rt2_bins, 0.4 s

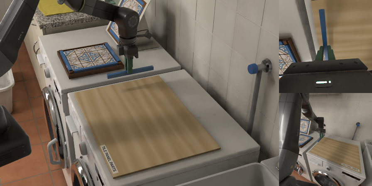R 665 -25 92, 0 0 -100, -26 -97 0, 14. Base. Camera -176 -1273 928, 49 69 -54, 81 -59 -1

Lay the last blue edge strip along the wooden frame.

0 128 204 128 128 128 128 255 128 128 128
